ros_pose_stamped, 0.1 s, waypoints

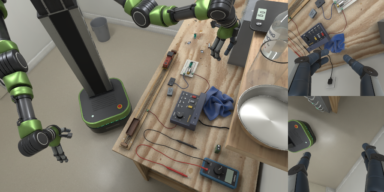R 687 -133 916, 0 0 -100, 97 -26 0, 126, tips 0 -75 146, 12 74 147, -12 74 147. L 652 673 1137, 16 -8 -98, -17 98 -11, 36, tips 0 27 146, 12 -26 146, -12 -26 146. Camera 1125 213 1741, -55 10 -83, 33 94 -11
right_pose: {position: {x: 0.6874, y: -0.1333, z: 0.9161}, orientation: {x: -0.793, y: -0.609, z: 0.001, w: 0.002}}
right_gripper: {position: 0.1261}
right_thumb: {thumb_x: 0.0000, thumb_y: -0.0748, thumb_z: 0.1456}
right_index: {index_x: 0.0115, index_y: 0.0736, index_z: 0.1467}
right_middle: {middle_x: -0.0115, middle_y: 0.0736, middle_z: 0.1467}
left_pose: {position: {x: 0.6516, y: 0.6734, z: 1.1370}, orientation: {x: -0.090, y: 0.992, z: -0.047, w: 0.077}}
left_gripper: {position: 0.0356}
left_thumb: {thumb_x: 0.0000, thumb_y: 0.0268, thumb_z: 0.1455}
left_index: {index_x: 0.0115, index_y: -0.0258, index_z: 0.1464}
left_middle: {middle_x: -0.0115, middle_y: -0.0259, middle_z: 0.1464}

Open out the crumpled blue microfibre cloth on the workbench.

right_pose: {position: {x: 0.6873, y: -0.1336, z: 0.9160}, orientation: {x: -0.790, y: -0.612, z: 0.003, w: -0.001}}
left_pose: {position: {x: 0.6513, y: 0.6738, z: 1.1365}, orientation: {x: -0.088, y: 0.992, z: -0.045, w: 0.076}}
left_thumb: {thumb_x: 0.0000, thumb_y: 0.0271, thumb_z: 0.1456}
left_index: {index_x: 0.0115, index_y: -0.0264, index_z: 0.1461}
left_middle: {middle_x: -0.0115, middle_y: -0.0265, middle_z: 0.1461}
